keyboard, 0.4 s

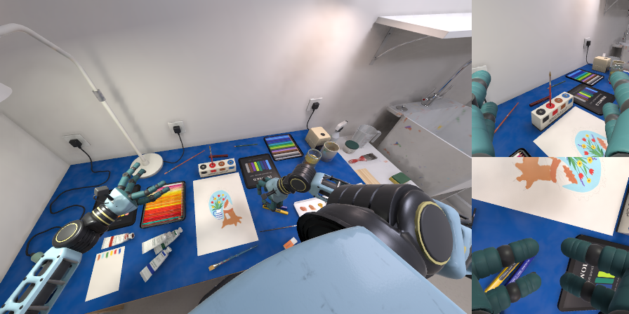R 111 598 306, -40 90 18, -44 -36 82, 17, tips 19 -17 109, 19 16 109, -19 16 109, -19 -16 109. L -285 445 295, 55 0 83, 83 0 -55, 112, tips 19 66 131, 19 -66 131, -19 -66 131, -19 66 131. Base. Head -34 49. Camera 740, 0 75 66, 100 0 0

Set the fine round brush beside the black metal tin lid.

R> d18 f16 s20 k6 e5 l3 x1
